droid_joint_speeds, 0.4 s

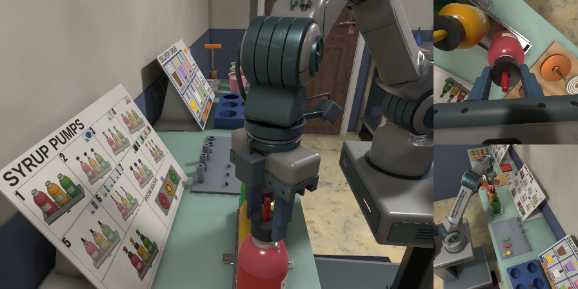R joints -21 36 42 82 -24 70 -154, 438 440 982, 0 0 -100, -63 77 0, 41. Torso joints 455. Camera 472 777 1265, 9 -89 -45, -100 -10 0

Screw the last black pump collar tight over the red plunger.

[-0.29, -0.12, -0.48, 0.01, 0.32, -0.07, 1.99, 0.99, 0.000]
